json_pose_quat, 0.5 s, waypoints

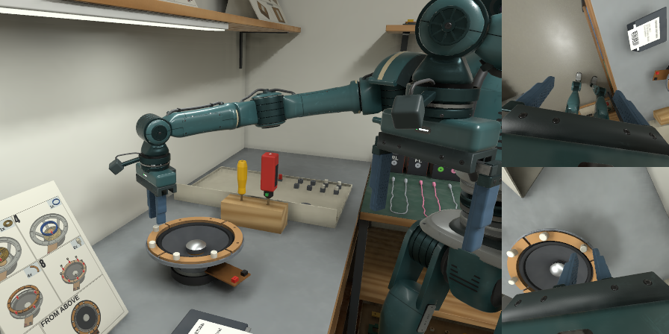R 566 -464 134, 0 -4 -100, 11 -99 4, 28. L 457 120 335, 0 0 -100, 0 -100 0, 110. Base. Camera 852 353 524, -53 -79 -30, -83 55 2
{"right": {"position": [0.566, -0.464, 0.134], "rotation": [0.019, 0.998, 0.053, 0.000], "gripper": 0.028}, "left": {"position": [0.457, 0.120, 0.335], "rotation": [0.000, 1.000, 0.000, 0.000], "gripper": 0.110}, "base": [0.000, 0.000, 0.000]}

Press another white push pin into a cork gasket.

{"right": {"position": [0.438, -0.591, 0.136], "rotation": [0.011, 0.999, 0.036, -0.004]}}
